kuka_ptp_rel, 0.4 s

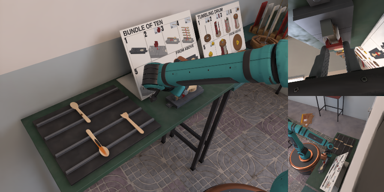R joints -22 -3 123 -50 79 121, 570 27 43, 14 -75 -64, 98 19 0, 27. Camera 42 538 618, 64 -39 -65, -49 -87 4

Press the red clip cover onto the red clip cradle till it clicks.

PTP_REL {A1 0.03, A2 0.25, A3 0.43, A4 -0.12, A5 -0.46, A6 0.51}
GRIP(18.5)
